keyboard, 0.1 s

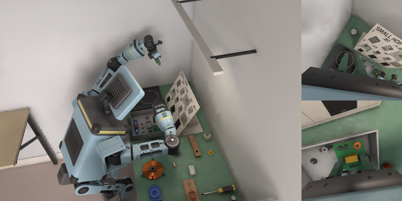R -41 1423 1214, 1 100 0, 16 0 -99, 49. L -28 1102 1583, 27 96 13, 47 -1 -88, 22. Base. Camera 1454, -5 68 73, 100 8 0

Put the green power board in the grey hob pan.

R> d1 r16 s1 x2
